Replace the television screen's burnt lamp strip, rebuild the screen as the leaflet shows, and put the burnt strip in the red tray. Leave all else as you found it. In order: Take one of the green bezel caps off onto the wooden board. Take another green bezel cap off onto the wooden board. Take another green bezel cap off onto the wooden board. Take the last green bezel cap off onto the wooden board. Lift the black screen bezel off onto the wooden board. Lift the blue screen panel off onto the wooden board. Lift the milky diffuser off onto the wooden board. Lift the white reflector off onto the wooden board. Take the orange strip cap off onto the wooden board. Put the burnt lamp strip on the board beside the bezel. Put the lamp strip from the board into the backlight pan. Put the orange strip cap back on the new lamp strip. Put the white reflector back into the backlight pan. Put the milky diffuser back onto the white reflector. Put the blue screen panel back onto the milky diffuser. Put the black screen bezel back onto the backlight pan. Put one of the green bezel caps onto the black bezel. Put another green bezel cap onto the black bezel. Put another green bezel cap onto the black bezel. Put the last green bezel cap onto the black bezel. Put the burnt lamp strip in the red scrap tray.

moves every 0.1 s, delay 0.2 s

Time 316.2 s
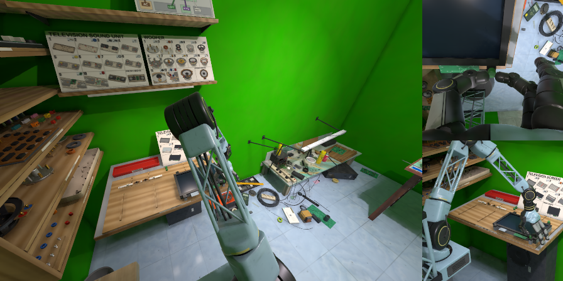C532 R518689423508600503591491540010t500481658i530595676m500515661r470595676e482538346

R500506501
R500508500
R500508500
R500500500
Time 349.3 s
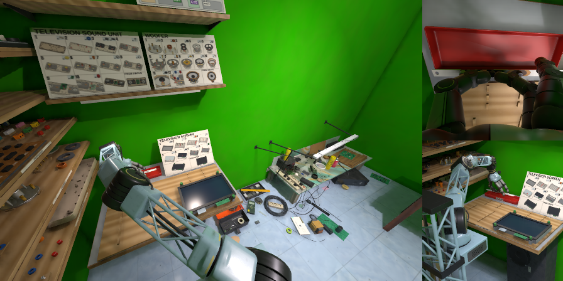C532 R350687431503598518591490540006t500484658i530596676m500513660r470595676e425599330

hold
hold
R501498499501500500500
hold
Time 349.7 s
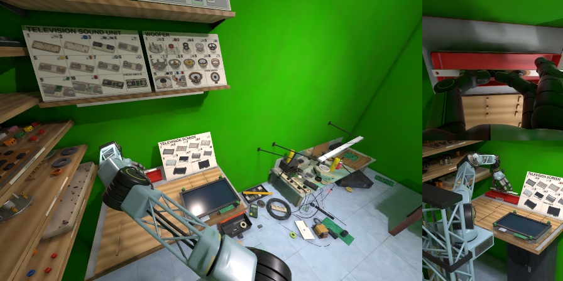C532 R350687431503598518591490540006t500484658i530596676m500513660r470595676e424599333

hold
hold
R499503498
R497507495499500501500
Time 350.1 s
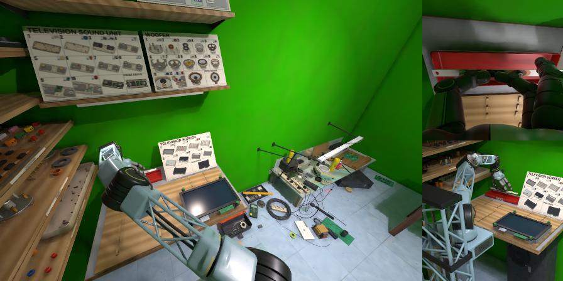C532 R350687431503598519591489540006t500484658i530596676m500513660r470595676e423599333

R496512492499499502500
R495515492499499502500
R496519494499499502500
R498520497
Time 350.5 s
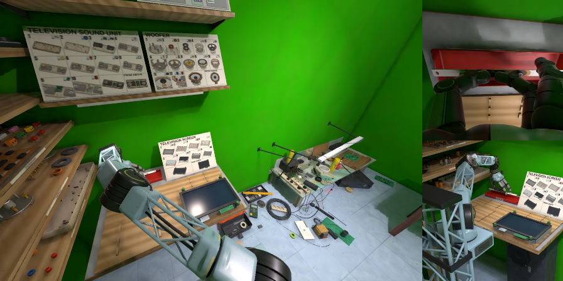C532 R349691428502598518591491541006t500484658i530596676m500513660r470595676e423599332

R500519499
R500517499
R500515500
R501510500
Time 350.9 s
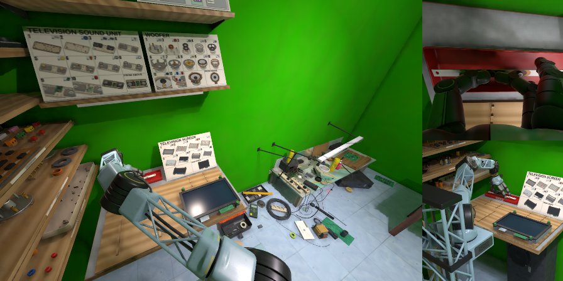C532 R348699427500599517591493541006t500484658i530596676m500513660r470595676e422602332

R501506500
R500505500
hold
hold
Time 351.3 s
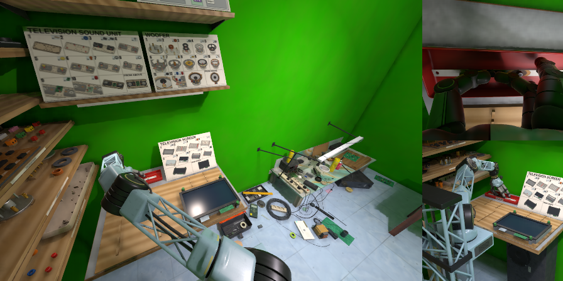C532 R348703427501599517591492541006t500484658i530596676m500513660r470596676e421605332

hold
R500500500500500500500
hold
hold
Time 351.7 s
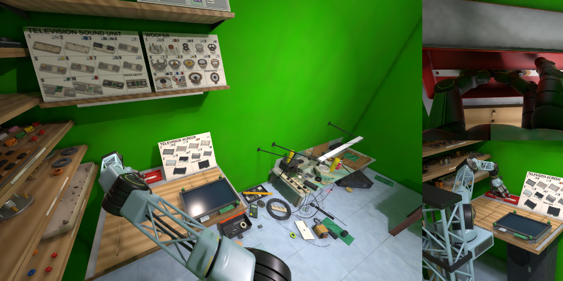C532 R348703427502598517591491541006t500484658i530596676m500513660r470596675e421605332

hold
hold
hold
R500500500500500500500
hold
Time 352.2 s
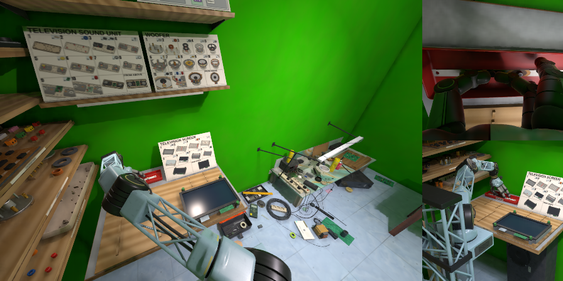C532 R348703427502598517591491541006t500484658i530596676m500513660r470595676e421605332

hold
hold
Ri500499500m500489495
Rt500503498m500495498r500499500
Rt500499500i500501500m500500499r500501500
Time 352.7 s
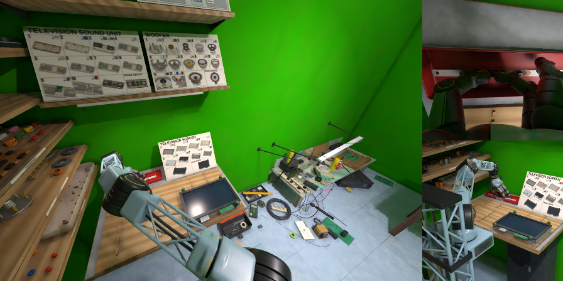C532 R348703427502598517591490541006t500484658i530595676m500513660r470595676e421606332

Ri500501500m500501500r500500501
Rt500499500r500499500
Rt500498500m500502500r500499500
Rt500497500m500503500
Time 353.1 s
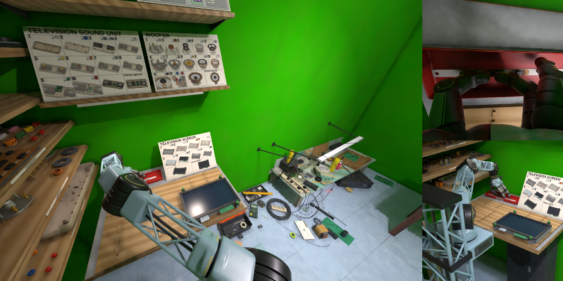C532 R347703427502598517591491541007t500483658i530596676m500514660r470596676e421606332

Rt500497500m500504500
hold
hold
Rt500499500
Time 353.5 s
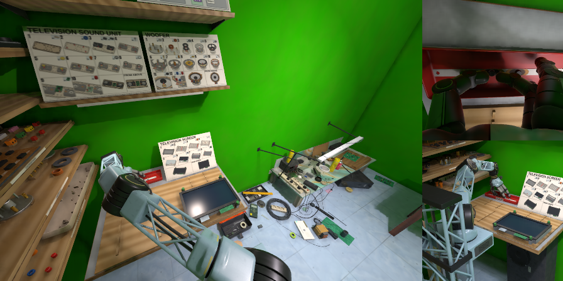C532 R348703427502598517591491541013t500480658i530596676m500517660r470596675e421606332

R501499500500500501500
R501499501499500502500
R501494501499500502500
R501488502r500499501
R500480501i500503498r500503499
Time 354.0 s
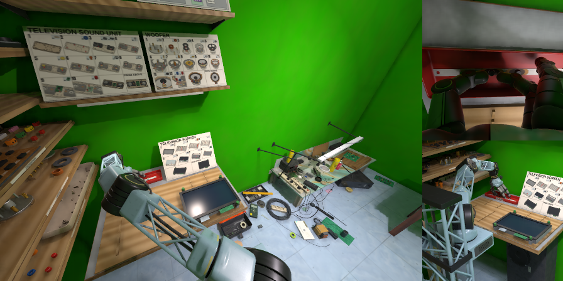C532 R348702427501599517591492541015t500480658i530596676m500518661r470596675e422605332

R500474500i500515491r500515492
R505470495t500496500i500520488m500504500r500517490
R511468488499500501500t500499500i500519488m500501500r500516490
R518467479498500501500t500497500i500514490m500503500r500514490
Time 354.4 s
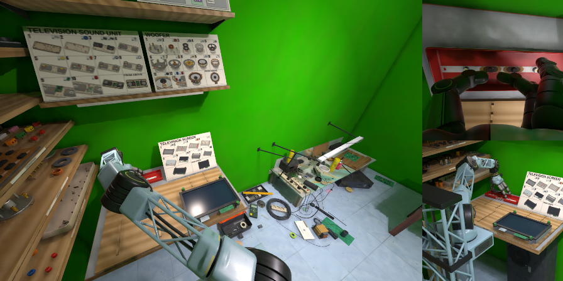C532 R348695428500599517591493541015t500480658i530600674m500518661r470600674e423600332

R525469473498501501500t500500499i500509493m500500499r500512491
R528471469497501501500t500497500i500506495m500503500
R529471468497500501500t500499500m500500499r500504496
R527472470497500501500t500497500m500503500e514457471
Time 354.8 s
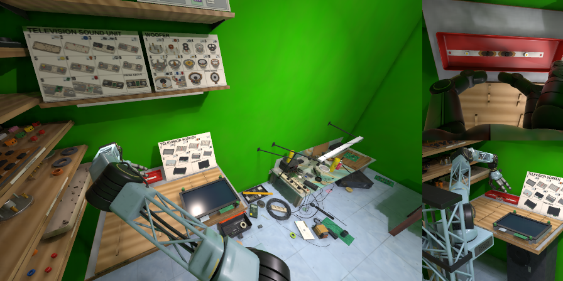C532 R355682420498599515591496541020t500477658i530621660m500521660r470620661e425581322

R525473470t500499500m500501500
R520478475498501500500t500496500m500504500r500501499
R514485483498501500500t500494500m500506500
R508492493498500499500t500490501m500509500
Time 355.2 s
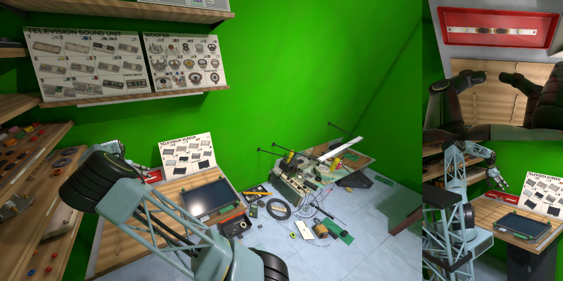C532 R366671407495599512591499541024t500475658i530624658m500523660r470624657e432562310

Rt500489503m500511503
R500499500t500488508m500511508
Rt500489511m500511512
Rt500489514m500506512
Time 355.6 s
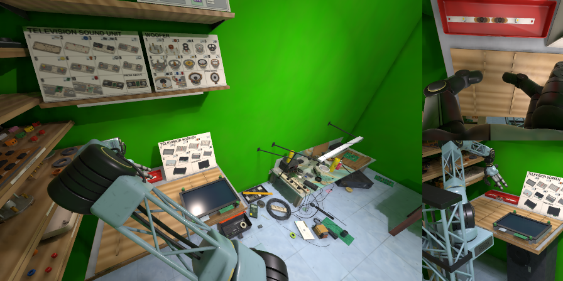C532 R370666402495599510591500541041t500467659i530624658m500531661r470624657e435556306

Rt500493511m500507510
hold
hold
hold
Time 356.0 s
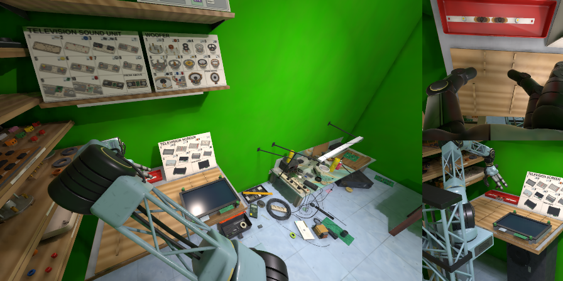C532 R370666402496599510591500541070t500452675i530624658m500545677r470624657e435556306

hold
Rt500500499
hold
hold
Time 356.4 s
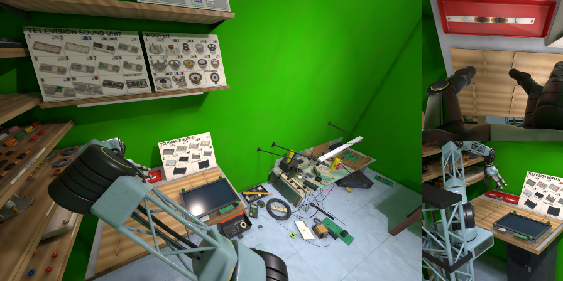C532 R370666402496599510591500541072t500452676i530624658m500547678r470624657e435556306

hold
hold
hold
hold
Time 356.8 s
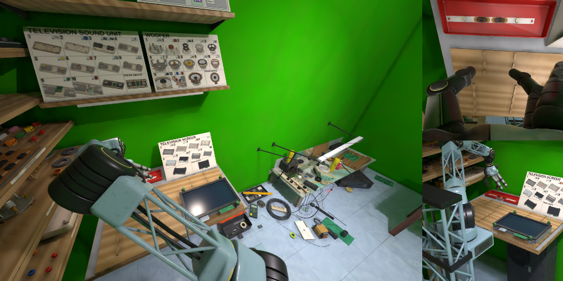C532 R370666402496599510591500541072t500452676i530624658m500547678r470624657e434556306

hold
hold
hold
hold
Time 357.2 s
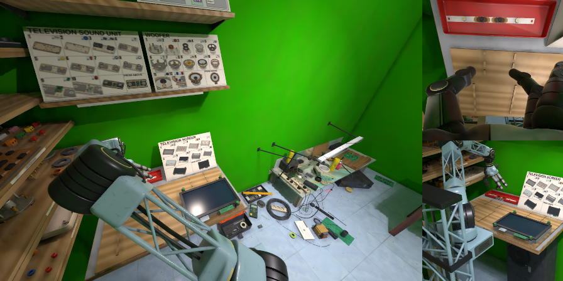C532 R370666402496599510591500541072t500452676i530624658m500547678r470624657e434556306

done
